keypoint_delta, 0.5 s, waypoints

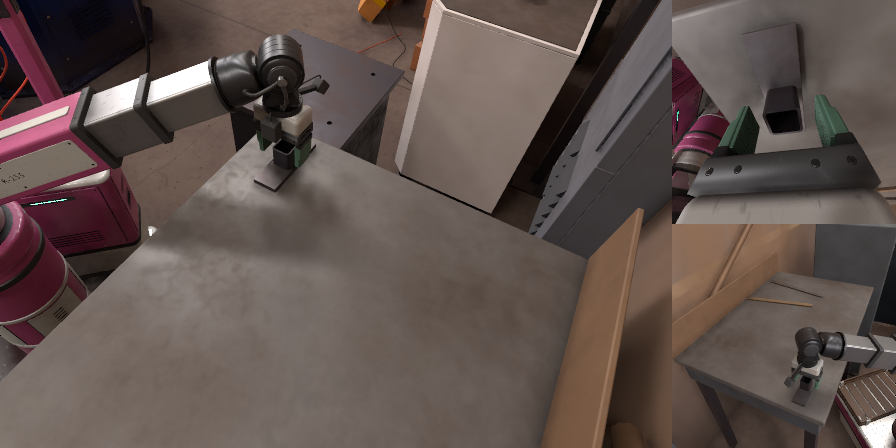R -61 610 629, 0 100 -1, 87 0 -50, 70. Camera 656, 5 80 59, 100 -6 0

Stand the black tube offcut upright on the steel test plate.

R493414501493506514535494490
